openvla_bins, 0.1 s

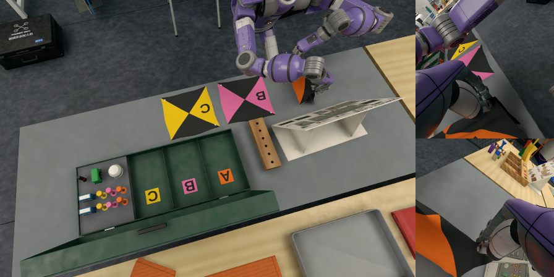R 507 -239 1066, 2 38 93, 96 -26 8, 0, tips 15 39 124, 21 50 126, 2 47 124, -13 47 122. L 455 -411 1136, 2 38 92, 96 -25 9, 0, tips 17 -46 121, 23 -60 125, 5 -58 125, -12 -54 122. Base. Camera 1022, -2 -38 -93

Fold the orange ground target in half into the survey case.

128 125 120 128 128 128 0 128 128 128 128 128 128 128 128 128 128 128 128 128 125 120 128 128 128 0 128 128 128 128 128 128 128 128 128 128 128 128 128 128 128
